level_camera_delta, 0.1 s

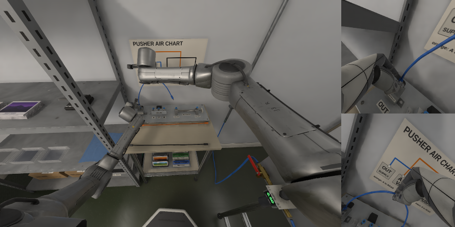R -122 343 673, 0 97 26, -1 -26 97, 0, tips 17 43 135, 18 56 136, 7 49 67, -11 46 60. L -243 569 665, 43 62 66, 84 0 -55, 0, tips 17 -39 134, 18 -62 135, 7 -49 68, -11 -46 60. Base. Head 3 44. Camera 668, 0 70 71, 100 0 0

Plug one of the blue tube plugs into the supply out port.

R500500500t501515496i502487496m500500500r500500500 L500495500500500500501t504469487i505529485m500500500r500500501 B500500500
